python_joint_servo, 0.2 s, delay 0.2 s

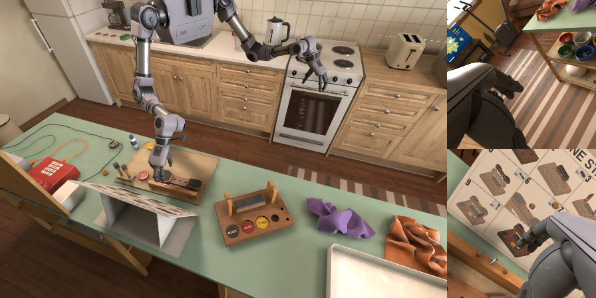R joints 1 21 93 -12 -75 64, 449 -489 127, 0 0 -100, 50 -86 0, 78, tips 15 2 124, 25 94 127, 5 96 125, -11 40 66, -27 38 59. L joints 24 25 91 25 -78 0, 592 425 256, 0 0 -100, -100 0 0, 96, tips 15 12 123, 26 -105 124, 5 -106 125, -16 -106 122, -40 -102 103. Torso joints 757. Base. Camera 1070 -695 892, -52 46 -72, 68 74 -1
right.servo_j([0.013, 0.370, 1.615, -0.205, -1.318, 1.117])
right.gripper.move(0.078)
right.move_thumb(0.015, 0.002, 0.124)
right.move_index(0.025, 0.094, 0.127)
right.move_middle(0.005, 0.096, 0.125)
right.move_ring(-0.011, 0.040, 0.066)
right.move_little(-0.027, 0.038, 0.059)
left.servo_j([0.421, 0.430, 1.586, 0.429, -1.358, 0.007])
left.gripper.move(0.096)
left.move_thumb(0.015, 0.012, 0.123)
left.move_index(0.026, -0.105, 0.124)
left.move_middle(0.005, -0.106, 0.125)
left.move_ring(-0.016, -0.106, 0.122)
left.move_little(-0.040, -0.102, 0.103)
torso.move(0.757)
base.move(0.000, 0.000, 0.000)

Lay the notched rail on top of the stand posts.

right.servo_j([0.012, 0.355, 1.569, -0.226, -1.276, 1.136])
right.gripper.move(0.049)
right.move_thumb(0.015, 0.019, 0.124)
right.move_index(0.024, 0.083, 0.125)
right.move_middle(0.005, 0.079, 0.125)
